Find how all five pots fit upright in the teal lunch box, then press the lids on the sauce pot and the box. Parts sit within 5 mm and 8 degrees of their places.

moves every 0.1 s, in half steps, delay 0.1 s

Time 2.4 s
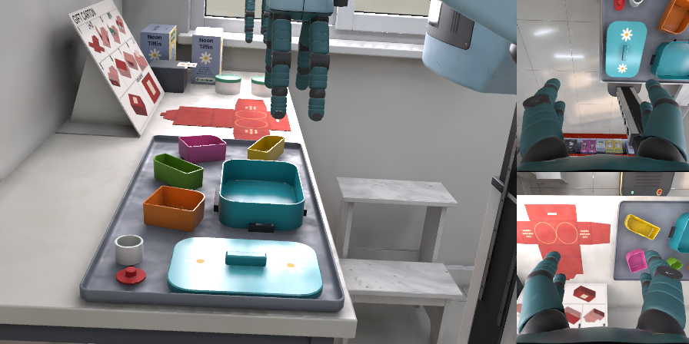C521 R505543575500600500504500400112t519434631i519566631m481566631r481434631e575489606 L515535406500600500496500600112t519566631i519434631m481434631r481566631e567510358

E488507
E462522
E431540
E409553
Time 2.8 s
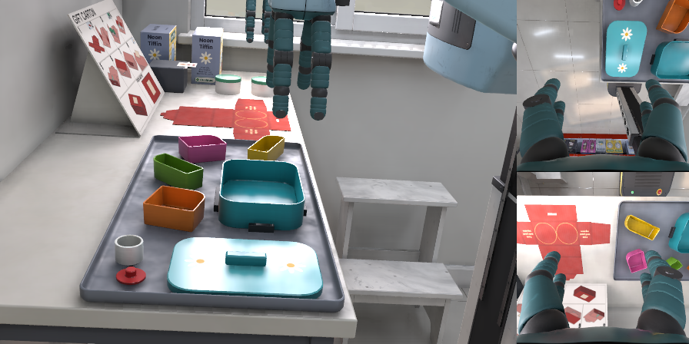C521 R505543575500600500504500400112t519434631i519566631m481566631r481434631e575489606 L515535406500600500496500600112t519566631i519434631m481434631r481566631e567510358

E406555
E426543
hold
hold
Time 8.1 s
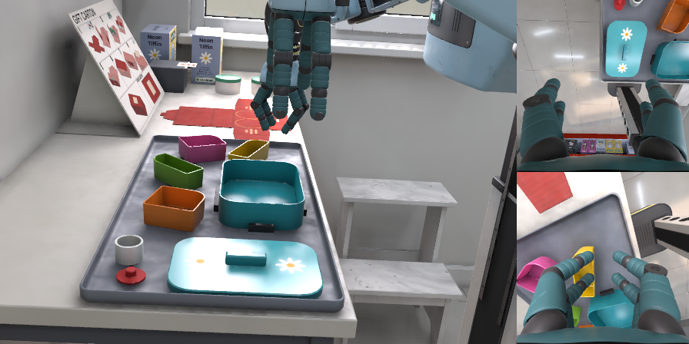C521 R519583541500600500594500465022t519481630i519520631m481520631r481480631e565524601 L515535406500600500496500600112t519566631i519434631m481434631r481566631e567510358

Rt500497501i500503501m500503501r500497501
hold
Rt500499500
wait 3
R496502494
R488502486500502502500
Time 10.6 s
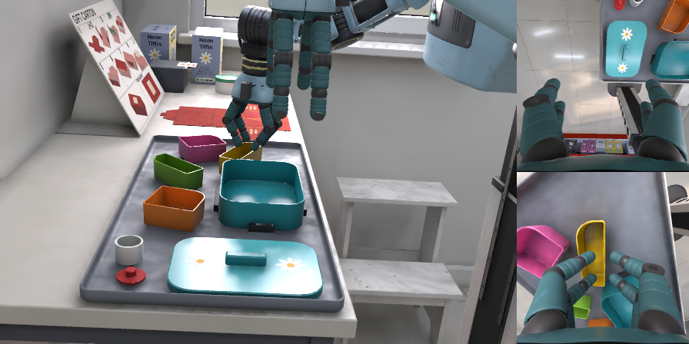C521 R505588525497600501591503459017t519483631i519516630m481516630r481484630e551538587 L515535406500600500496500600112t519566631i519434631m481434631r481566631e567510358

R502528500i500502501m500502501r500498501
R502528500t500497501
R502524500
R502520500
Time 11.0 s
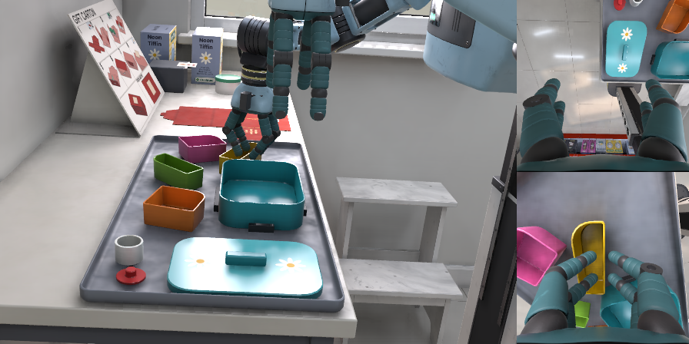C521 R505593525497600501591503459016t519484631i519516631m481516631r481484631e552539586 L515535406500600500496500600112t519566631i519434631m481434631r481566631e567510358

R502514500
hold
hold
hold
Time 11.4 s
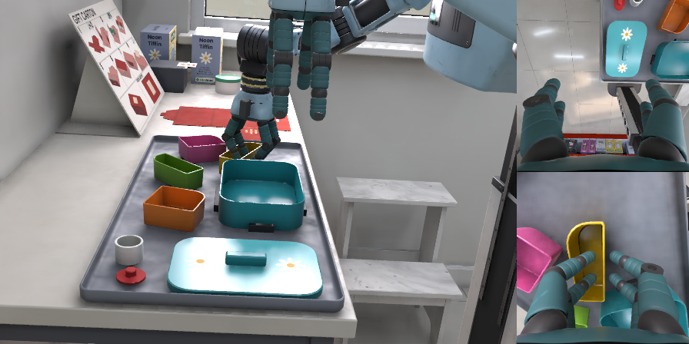C521 R505596525497600501591503459018t519483631i519517631m481517631r481483631e552540586 L515535406500600500496500600112t519566631i519434631m481434631r481566631e567510358

Rt500505500i500495500m500495500r500505500
hold
Rt500505500i500495500m500495500r500505500
Rt500505500i500495500m500495500r500505500
Rt500505500i500495500m500495500r500505500
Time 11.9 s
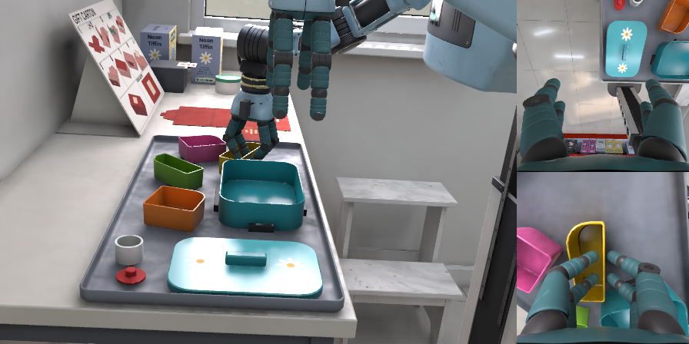C521 R505596525497600501591504459009t519488631i519513631m481513631r481487631e552540586 L515535406500600500496500600112t519566631i519434631m481434631r481566631e567510358

Rt500505500i500495500m500495500r500505500
Rt500505500i500495500m500495500r500505500
Rt500501499i500498499m500498499r500502499
Rt500506497i500490495m500490495r500510495
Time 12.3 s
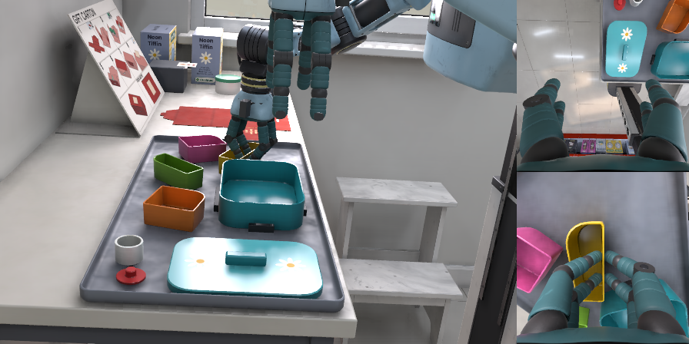C521 R505596525497600501591504459000t519492632i519509632m481509632r481492632e552540586 L515535406500600500496500600112t519566631i519434631m481434631r481566631e567510358

Rt500512494i500481490m500481490r500518490
Rt500515492i500477487m500477487r500523487
Rr500522487
hold
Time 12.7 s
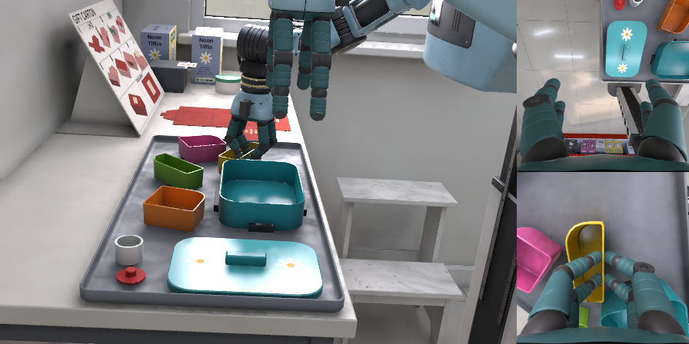C521 R505596525497600501591503459000t519494630i519507631m481507631r481493630e552540586 L515535406500600500496500600112t519566631i519434631m481434631r481566631e567510358

Ri500478487
Rr500521488
hold
R502498500
R502494500
R502488500
R504480502
R504472502
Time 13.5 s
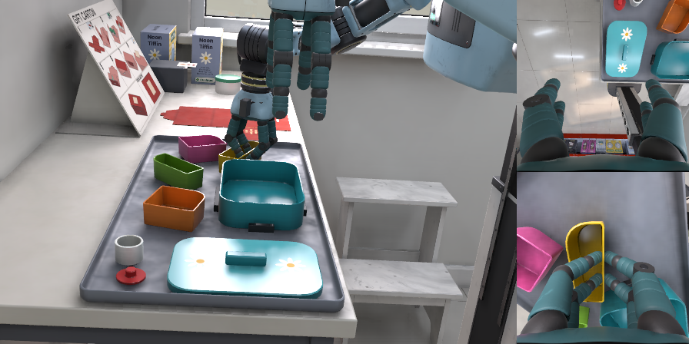C521 R505596525497600501591504459000t519494630i519507631m481507631r481493630e552540586 L515535406500600500496500600112t519566631i519434631m481434631r481566631e567510358

R504466502
R504462502
R502460500
R502460500
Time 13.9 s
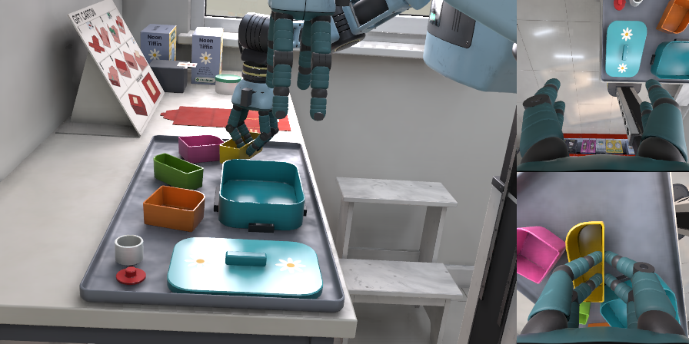C521 R505590525497600501591504459000t519494630i519507631m481507631r481493630e552538587 L515535406500600500496500600112t519566631i519434631m481434631r481566631e567510358

R502462500
R504466500
R502474500
R500480502
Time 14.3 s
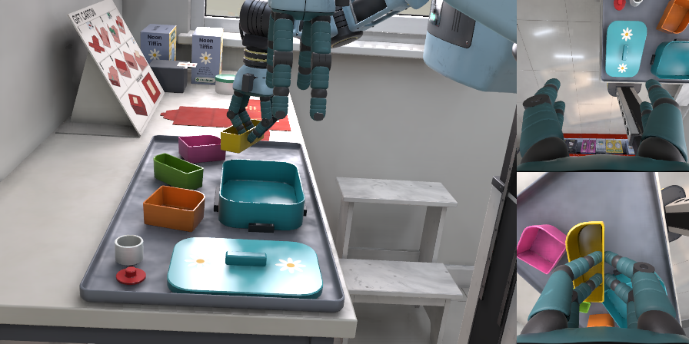C521 R505584525497600501591504459000t519494630i519507631m481507631r481493630e550536587 L515535406500600500496500600112t519566631i519434631m481434631r481566631e567510358

hold
hold
hold
R504498498500506500500
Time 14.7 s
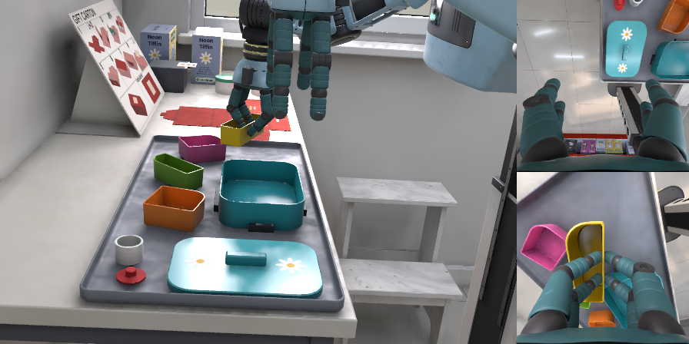C521 R505581526497600501591504459000t519494630i519507631m481507631r481493630e550536587 L515535406500600500496500600112t519566631i519434631m481434631r481566631e567510358

R504498494500512500500
R504498488500520500500
R505498484500528500500
R507498478500534500500
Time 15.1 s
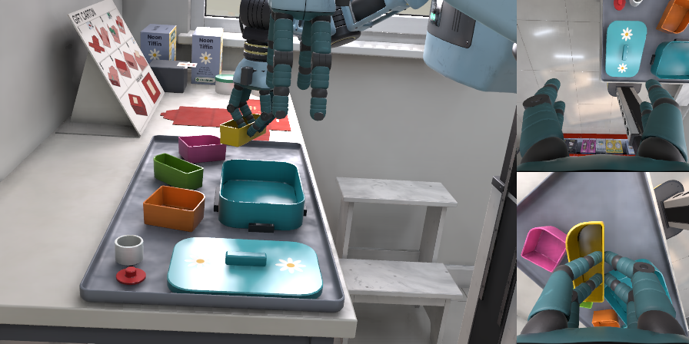C521 R505581524497600502588503452000t519494630i519507631m481507631r481493630e549536586 L515535406500600500496500600112t519566631i519434631m481434631r481566631e567510358

R509498476500538500500
R507498474500542500500
R507498474498544500500
R505496472498544500500e483508479
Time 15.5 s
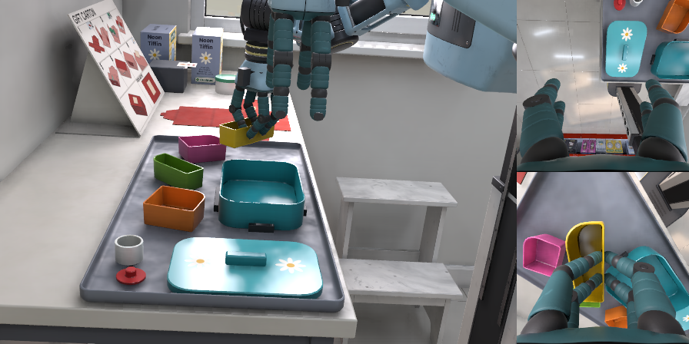C521 R506581520497600502574503432000t519494630i519507631m481507631r481493630e548539583 L515535406500600500496500600112t519566631i519434631m481434631r481566631e567510358

R507496472500542500500e479498483
R507498472500542500500e474490485
R507498474500542500500e478490487
R507498474500544500500
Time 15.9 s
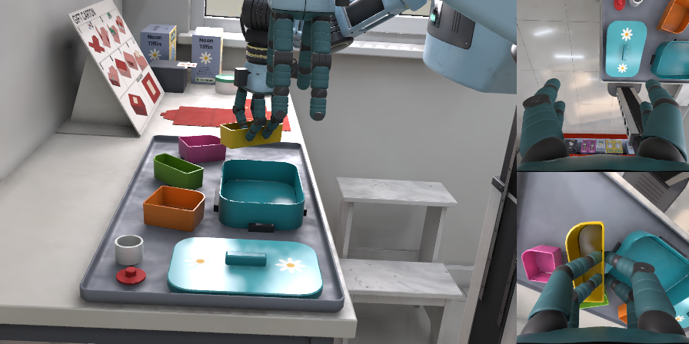C521 R507581515498600503553503415000t519494630i519507631m481507631r481493630e544540580 L515535406500600500496500600112t519566631i519434631m481434631r481566631e567510358

R507496474500544500500e483496483
R509498474498542500500e480492485
R507498476498542500500e478486489
R509500476498542500500e480488487
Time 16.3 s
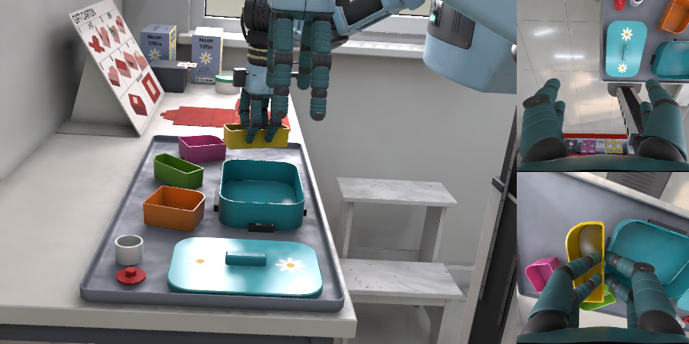C521 R508580510499600503529503404000t519494630i519507631m481507631r481493630e541539577 L515535406500600500496500600112t519566631i519434631m481434631r481566631e567510358

R507498476500544500500
R509500474500542500500
R509500474500542500500e487500480
R507500474498542500500e483492481
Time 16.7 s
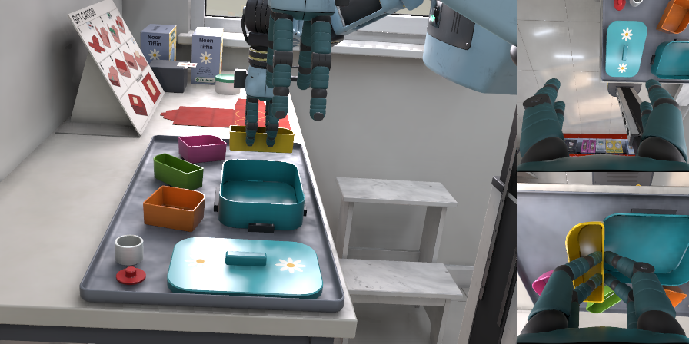C521 R509580505500600503503503400000t519494630i519507631m481507631r481493630e538538574 L515535406500600500496500600112t519566631i519434631m481434631r481566631e567510358

R507498474498544500500
R507498474498544500500e483494479
R507498474500542500500e483490479
R507498472500542500500
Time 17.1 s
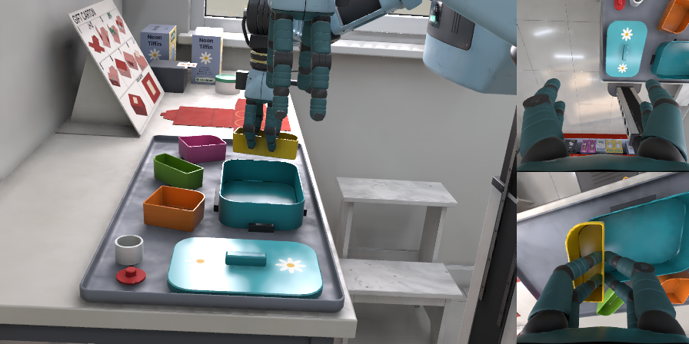C521 R510580500501600503476503403000t519494630i519507631m481507631r481493630e536537571 L515535406500600500496500600112t519566631i519434631m481434631r481566631e567510358

R507500474500542500500
R509502474498544500500
R509502474498544500500e491500480
R507500474498542500500e485492481
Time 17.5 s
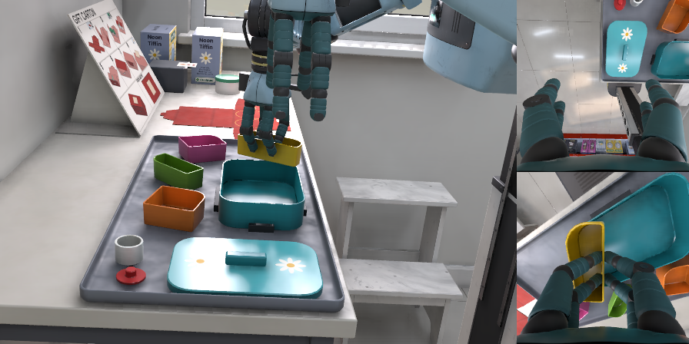C521 R511581495502600502451503413000t519494630i519507631m481507631r481493630e534538566 L515535406500600500496500600112t519566631i519434631m481434631r481566631e567510358

R507500476500542500500
R507502474500542500500
R509502474500542500500
R507502474498542500500
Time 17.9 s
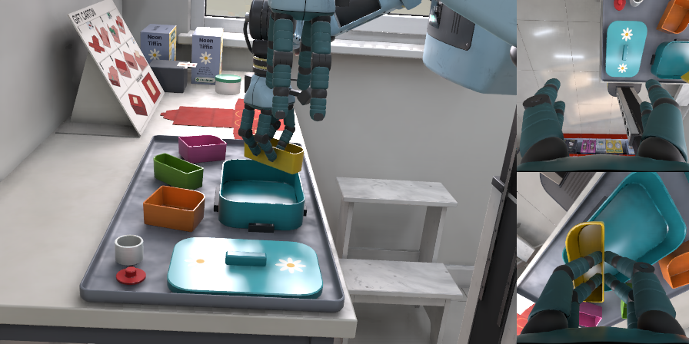C521 R512581490503600502430503429000t519494630i519507631m481507631r481493630e532537563 L515535406500600500496500600112t519566631i519434631m481434631r481566631e566510358

R507502476498544502500e493498480
R507504476500544502500e489490482
R509504476500544500500
R509504474500542500500
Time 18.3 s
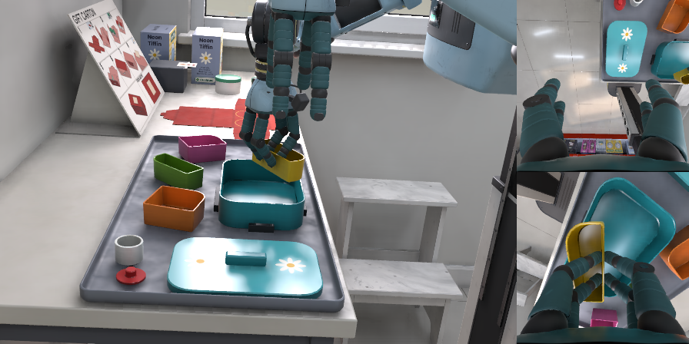C521 R513582486503600501414503450000t519494630i519507631m481507631r481493630e531538559 L515535406500600500496500600112t519566631i519434631m481434631r481566631e567510358

R509504474498542500500
R509504476498542500500
R507504476498542500500
R507506478500540500500
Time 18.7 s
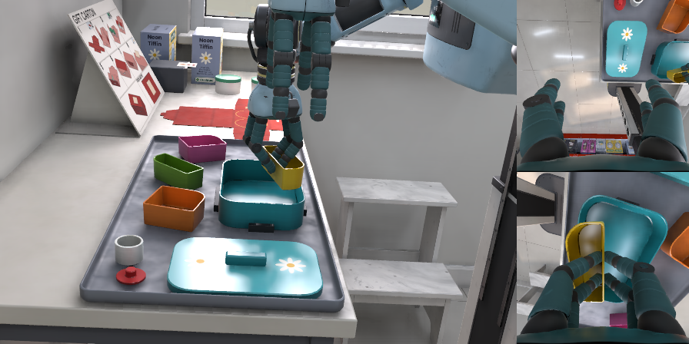C521 R514583481503600500403503474000t519494630i519507631m481507631r481493630e531540555 L515535406500600500496500600112t519566631i519434631m481434631r481566631e567510358

R505504480500534500500
R505502484500528500500
R504502490500520502500
R504500496
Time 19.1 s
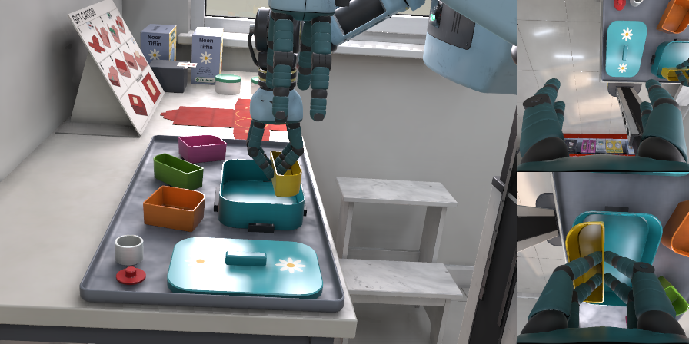C521 R515584477504600500400504494000t519494630i519507631m481507631r481493630e531542551 L515535406500600500496500600112t519566631i519434631m481434631r481566631e567510358

hold
hold
hold
R502504500
R502508500500502500500
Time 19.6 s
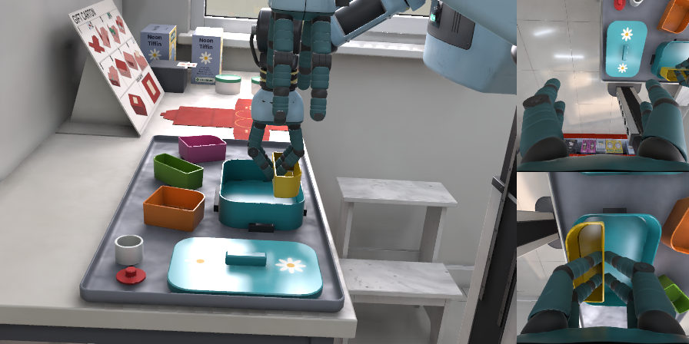C521 R515584477503600500400503497000t519494630i519507631m481507631r481493630e532542550 L515535406500600500496500600112t519566631i519434631m481434631r481566631e567510358

R502514500
R504518500e500500502
R504522500
R504524498498502500500
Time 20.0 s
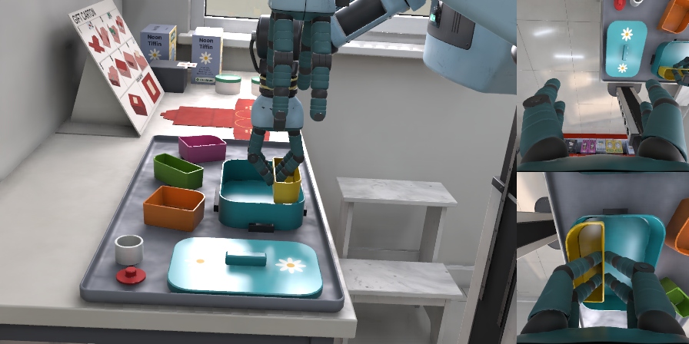C521 R515587476503600500400503498000t519494630i519507631m481507631r481493630e532543550 L515535406500600500496500600112t519566631i519434631m481434631r481566631e567510358

R502526498
R504526498
R504524498500502500500
R504522498
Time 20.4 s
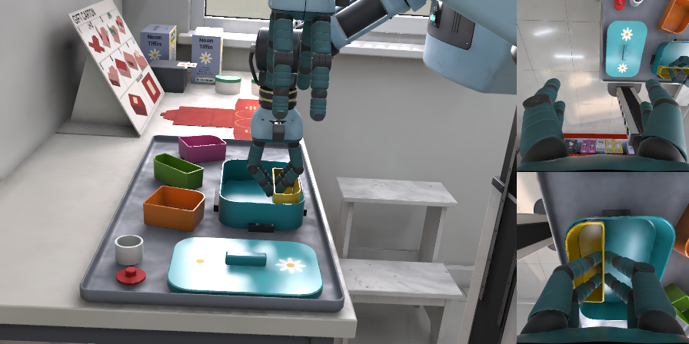C521 R515591476503600499400503499000t519494630i519507631m481507631r481493630e533544550 L515535406500600500496500600112t519566631i519434631m481434631r481566631e567510358

R502518500
R502514500
hold
hold
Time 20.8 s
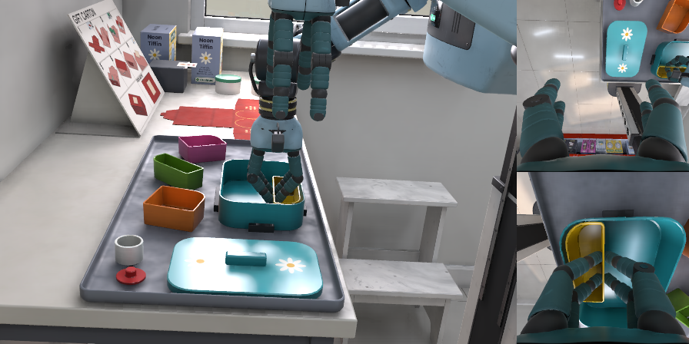C521 R516595475503600499400503500000t519494630i519507631m481507631r481493630e534545550 L515535406500600500496500600112t519566631i519434631m481434631r481566631e567510358

hold
R502500500
R504502500500498500500
R504506502
R504506502500498500500
R504506502500498500500
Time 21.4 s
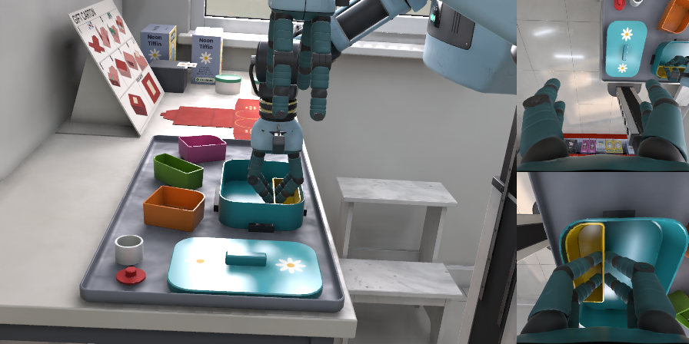C521 R516595475503600499400503499000t519494630i519507631m481507631r481493630e534545550 L515535406500600500496500600112t519566631i519434631m481434631r481566631e567510358

hold
R504504500500498500500t500513494m500478487
hold
hold
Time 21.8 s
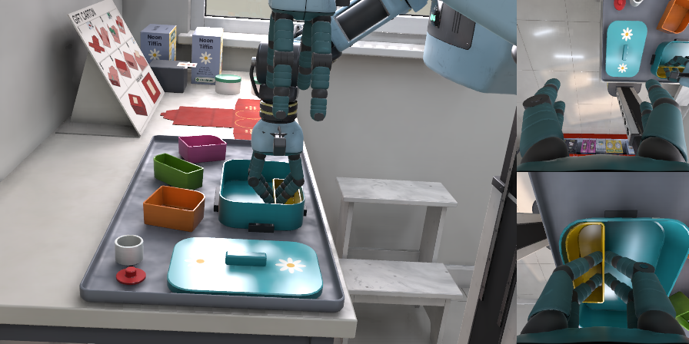C521 R516596475503600499400503498000t519494630i519507631m481507630r481494630e534546550 L515535406500600500496500600112t519566631i519434631m481434631r481566631e567510358

Rt500510496i500482491m500483491r500516492
Rt500503498i500494497m500494497r500506497
Rt500499500i500501500m500501500r500499500
Rt500497500i500503500m500503500r500497500
R502504502t500495500i500505500m500505500r500495500
Rt500492500i500507500m500508500r500492500
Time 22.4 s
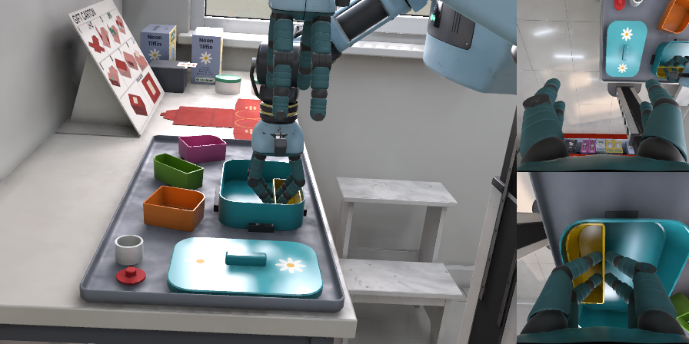C521 R516596475503600499400503498002t519492630i519510631m481509631r481491631e534546549 L515535406500600500496500600112t519566631i519434631m481434631r481566631e567510358

hold
Rm500504500
R502498502
hold
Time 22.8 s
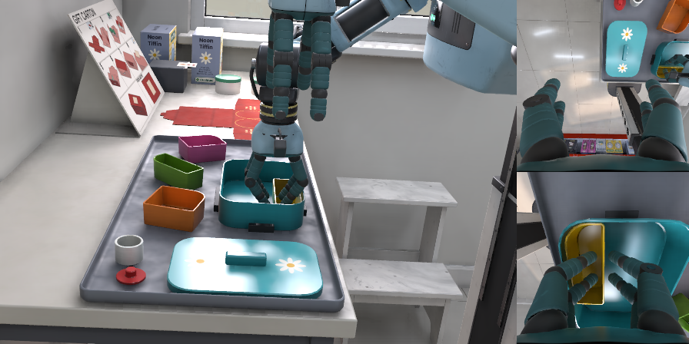C521 R516596475503600499400503498016t519484630i519516631m481516631r481484631e534546550 L515535406500600500496500600112t519566631i519434631m481434631r481566631e567510358

hold
R502494502t500497500i500503500m500503500r500497500 L500500506500494500500t500488500i500512500m500512500r500488500
R502488502 L498500510500488500500e492494502
R502480502 L494500514500480500500t500489500i500511500m500511500r500489500
R504474502 L491502518500472500500t500489499i500510499m500510499r500490499e486488506
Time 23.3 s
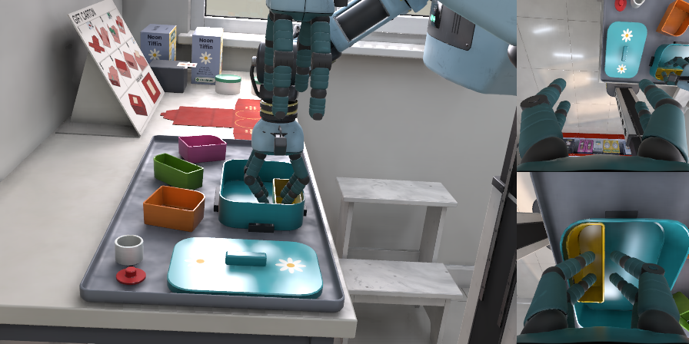C521 R516595475503600499400503498020t519482630i519518631m481518631r481482631e534546550 L515535407500600500492500600096t519555631i519444632m481444632r481556632e566510359

R504466502 L487504524500466500500t500489500i500511500m500511500r500489500e482486507
R502462502 L485506526500460500500t500489500i500511500m500511500r500489500
R502462502 L485508528498458500500t500488500i500512500m500512500r500488500e476488511
R500462504500498500500 L483508529500456502500t500488500i500511500m500511500r500489500
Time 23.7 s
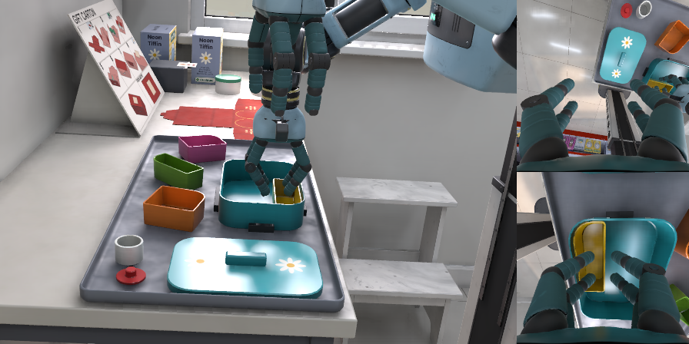C521 R516589475503600499400503498022t519481630i519519631m481519631r481481631e533544550 L512536411501600500471500596072t519543631i519455631m481455631r481545631e563508360

R496466510502496500500 L481512529500458502500t500488500i500511500m500511500r500489500
R491470518500494502500 L481514527500458502500t500488500i500512500m500512500r500488500
R485474524500492502500 L481514527500456500500t500488500i500512500m500512500r500488500
R483476527500490502500e483482521 L481514527500456500500t500490500i500512500m500512500r500488500e473498515
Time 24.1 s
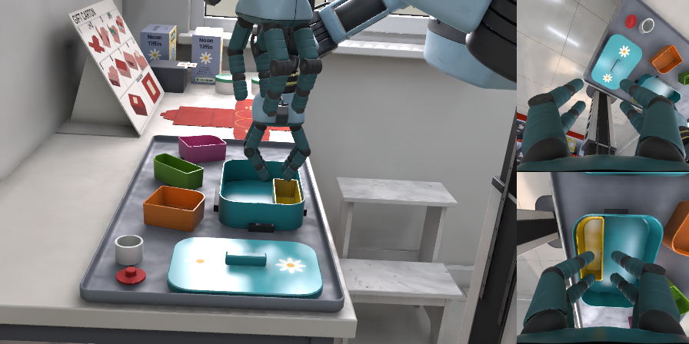C521 R515584477503600500400503495022t519481630i519519631m481519631r481481631e532541550 L508539415500600500446500584045t519529631i519468631m481468631r481532631e558508362

R481480529500490502500e479472525 L483516527500456500500t500495500i500507500m500507500r500493500
R479482529500490502500 L483516527498456500500t500497500i500506500m500506500r500494500e475494515
R479482531500490500500 L483518527498458500500t500497499i500504499m500504499r500496499
R481486531500488500500 L483518529500458502500t500492498i500510497m500510497r500490497
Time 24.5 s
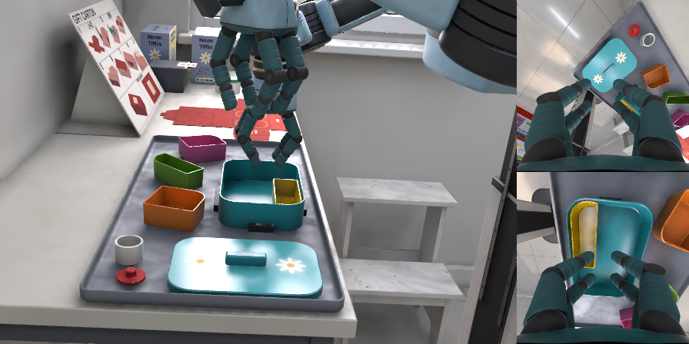C521 R511580482501600500401501489022t519481630i519519631m481519631r481481631e529537555 L505542420501600499426501567028t519521631i519477631m481477631r481523631e554508365

R481490531500488502500 L483522529500456502500t500498499i500504499m500504499r500496499
R479490531500488502500 L483520529500456500500t500502500i500500501m500500501r500499500
R479490531500488502500 L481522527500456500500t500504501
R479490533500486502500 L481522527500458500500i500498501m500498501r500502501
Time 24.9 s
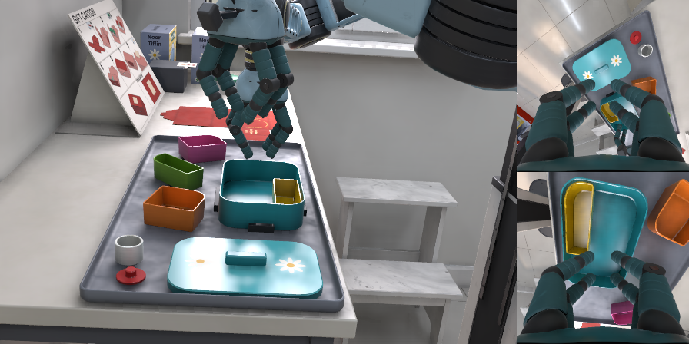C521 R507578487501600499402501482022t519481630i519519631m481519631r481481631e529534559 L501545424501600499410501545021t519519630i519481631m481481631r481518630e549509368

R479490533500486502500 L481522527500458500500
R479490533500486502500 L481522527500458502500
R479492531500486500500 L481524525500456502500
R479494531500486502500 L481524527500456500500
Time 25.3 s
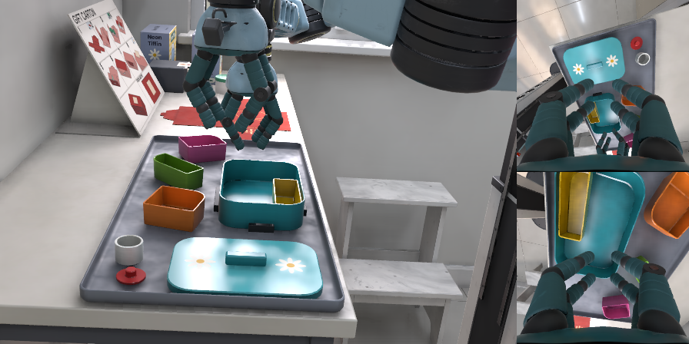C521 R503577492500600499404500473022t519481630i519519631m481519631r481481631e530532564 L497550429502600500402502520024t519520631i519480631m481480631r481520631e545511372

R479494531500486502500 L481524527500456500500
R479494531500486502500 L481524527500456500500
R479494533500486502500 L481526527500456500500
R479494533500486502500 L479528527500456500500
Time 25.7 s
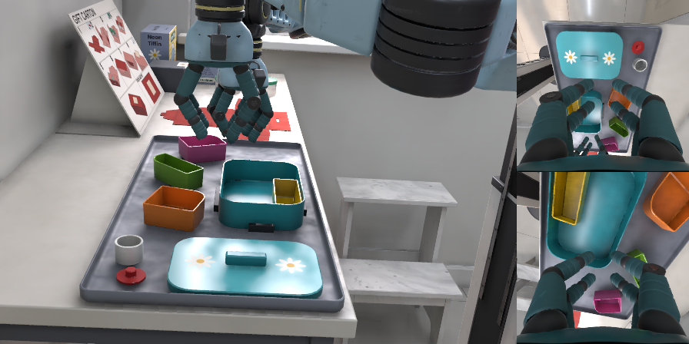C521 R499576498499600499406499465022t519481630i519519631m481519631r481481631e531530567 L493554434502600500400502492024t519520631i519480631m481480631r481520631e542513376

R479494533500486502500 L479530527500458500500
R479494533500486500500 L479530527500458502500e481508525
R477496531500486500500 L481530527500458502500
R477496531500486502500 L481530527500456502500
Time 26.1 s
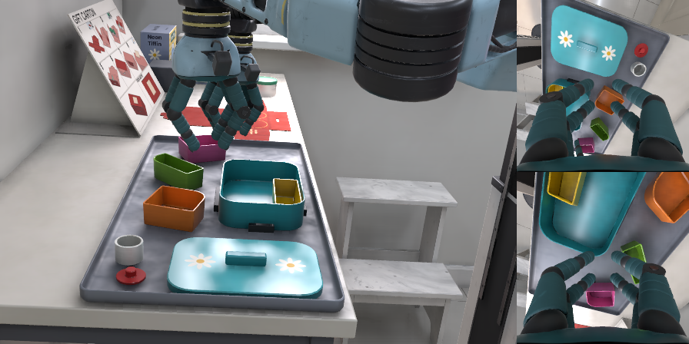C521 R495575504499600499410498457022t519481630i519519631m481519631r481481631e532528571 L489560438502600501406503466024t519520631i519480631m481480631r481520631e538515381

R477496531500486502500 L481530525500456500500
R477494531500484502500 L479530525500456500500
R477494531500484502500 L479528525500458500500
R477496531500484502500 L479528525500458502500
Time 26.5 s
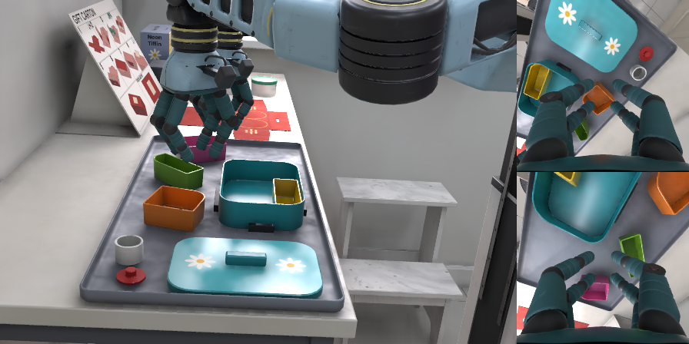C521 R490574509498600498414498449022t519481630i519519631m481519631r481481631e533527574 L485565443503600501419503442024t519520631i519480631m481480631r481520631e535517385

R479496531500484502500 L479530525502456502500
R479496531500484500500 L479532525502456502500
R479496531500484500500 L479536527502456500500
R479498531500486502500 L479540527500456500500
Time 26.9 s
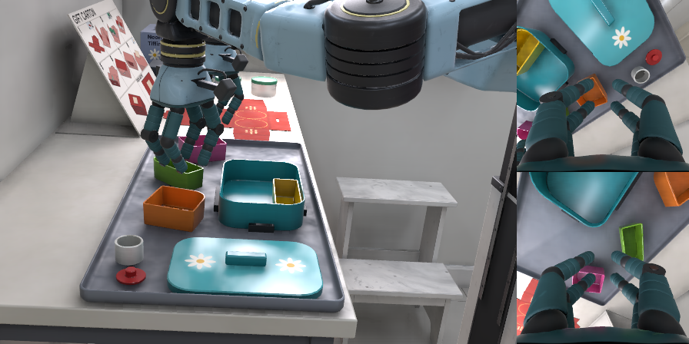C521 R486574515498600498420497440022t519481630i519519631m481519631r481481631e533525576 L481571448502600502437503423024t519520631i519480631m481480631r481520631e533520390

R479498531500486502500 L477544527500456500500
R481496531500484502500 L479544527500458502500
R483496527500484502500 L481540525502462502500
R485496526500486502500 L483536521502466502500
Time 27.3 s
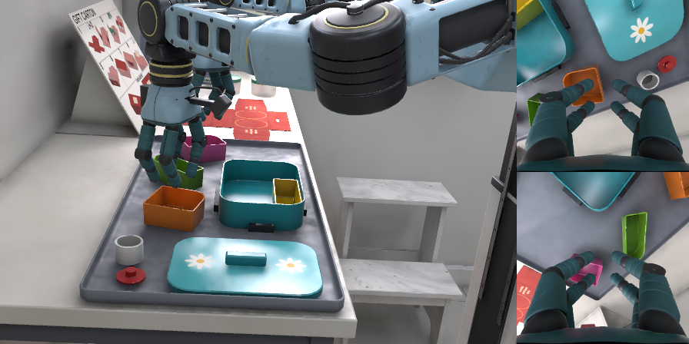C521 R482573520498600497426496433022t519481630i519519631m481519631r481481631e534524578 L476579453502600502459503409024t519520631i519480631m481480631r481520631e531523397

R487498520500490500500 L487530516502472502500
R492498514500494500500 L492522510500480502500
L496510506500488502500
hold
